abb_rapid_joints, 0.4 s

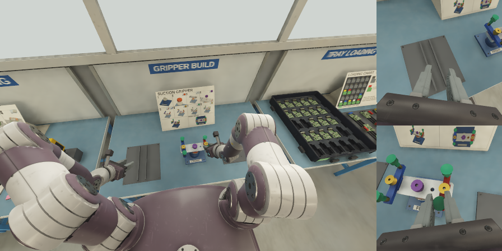R joints 13 -2 91 86 143 38 4, 404 -187 144, 62 23 -75, 34 -94 0, 23. L joints 42 11 55 118 -66 -43 173, 341 255 200, 58 -31 -75, -48 -88 -1, 32. Torso joints 909. Base. Camera 15 -11 897, 60 -9 -80, -15 -99 0
T_ROB_R: MoveAbsJ [13.4,-2.0,90.9,86.4,143.3,37.6,4.2], vmax, fine, tool0;
T_ROB_R: g_MoveTo 22.9;
T_ROB_L: MoveAbsJ [42.3,11.2,55.1,118.3,-65.9,-43.2,173.0], vmax, fine, tool0;
T_ROB_L: g_MoveTo 32.2;
Set_torso [909.2];
Set_base [0.0,0.0,0.0];

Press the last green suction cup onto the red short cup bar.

T_ROB_R: MoveAbsJ [13.6,-0.1,91.1,85.2,143.5,38.3,3.6], vmax, fine, tool0;
T_ROB_R: g_MoveTo 0.0;
T_ROB_L: MoveAbsJ [42.1,11.4,55.3,118.0,-65.6,-43.3,172.9], vmax, fine, tool0;
Set_torso [910.3];
Set_base [-0.1,0.0,0.0];
